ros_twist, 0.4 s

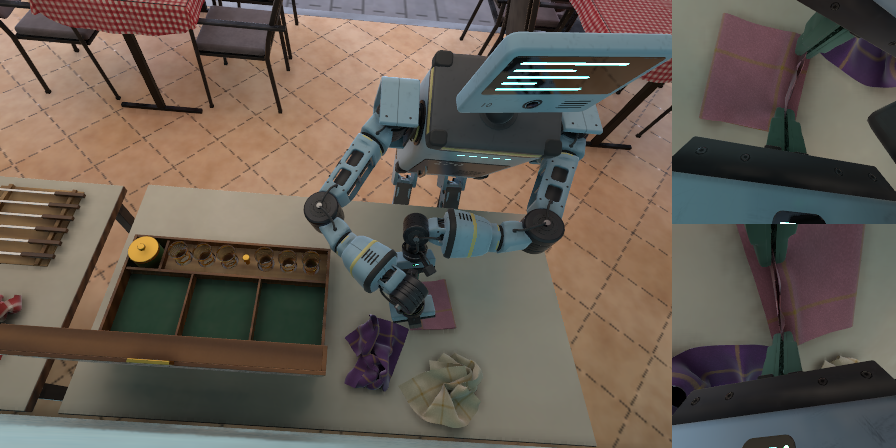R 566 -143 29, 2 31 -95, -14 94 30, 2. L 467 -147 31, 44 14 -89, 15 -99 -8, 2. Base. Camera 847 -415 1022, -50 3 -86, -5 100 6

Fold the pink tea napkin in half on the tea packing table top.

right_twist: {linear: {x: -0.001, y: -0.003, z: 0.001}, angular: {x: -0.04, y: -0.02, z: 0.00}}
right_gripper: {position: 0.024}
left_twist: {linear: {x: 0.000, y: -0.001, z: 0.002}, angular: {x: 0.00, y: 0.00, z: 0.02}}
left_gripper: {position: 0.025}
cmd_vel: {linear: {x: 0.000, y: 0.000}, angular: {z: 0.000}}
